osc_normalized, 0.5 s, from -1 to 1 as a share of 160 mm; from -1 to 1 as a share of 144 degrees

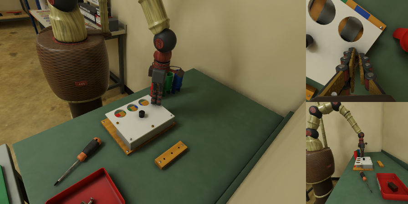R 506 304 85, -1 0 -100, -80 60 1, 6. Base. Camera 1033 8 581, -68 36 -64, 40 91 9

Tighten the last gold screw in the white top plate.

[-0.001, -0.001, 0.010, 0.000, 0.000, 0.242, 0.77, 0.000, 0.000, 0.000]
